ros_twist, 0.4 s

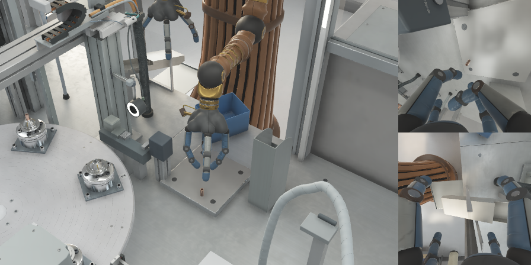R 408 -2 235, 0 0 -100, 66 -75 0, 195, tips 0 -110 179, 109 0 179, 0 109 179, -109 0 179. L 780 454 139, 40 21 -89, -70 -57 -44, 56, tips 0 -32 131, 22 0 179, 0 -107 179, -25 0 180. Camera 1673 1117 1280, -59 -45 -67, -60 80 -1

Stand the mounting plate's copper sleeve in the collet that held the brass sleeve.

right_twist: {linear: {x: 0.000, y: 0.000, z: 0.000}, angular: {x: 0.00, y: 0.00, z: 0.00}}
right_gripper: {position: 0.195}
right_thumb: {thumb_x: 0.000, thumb_y: 0.000, thumb_z: 0.000}
right_index: {index_x: 0.000, index_y: 0.000, index_z: 0.000}
right_middle: {middle_x: 0.000, middle_y: 0.000, middle_z: 0.000}
right_ring: {ring_x: 0.000, ring_y: 0.000, ring_z: 0.000}
left_twist: {linear: {x: 0.050, y: 0.026, z: -0.115}, angular: {x: 0.20, y: 0.01, z: -0.33}}
left_gripper: {position: 0.059}
left_thumb: {thumb_x: 0.000, thumb_y: 0.000, thumb_z: 0.000}
left_index: {index_x: 0.000, index_y: 0.000, index_z: 0.000}
left_middle: {middle_x: 0.000, middle_y: 0.000, middle_z: 0.000}
left_ring: {ring_x: 0.000, ring_y: 0.000, ring_z: 0.000}
